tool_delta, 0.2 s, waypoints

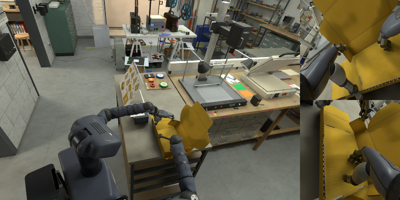R 233 982 704, 0 100 0, 34 0 94, 44, tips 15 17 124, 21 76 125, 4 76 125, -12 76 122, -28 79 110. L 173 920 856, 13 99 3, -94 13 -30, 96, tips 15 29 112, 21 -122 112, 4 -125 112, -12 -121 112, -28 -117 92. Base. Camera 1860, 5 63 77, 100 -8 0

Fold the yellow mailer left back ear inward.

R500499505500500500502t500498500i500500500r500500500l500499500 L500501500500500500500t500499501i500500500m500500500r500500500l500499499 B500500500
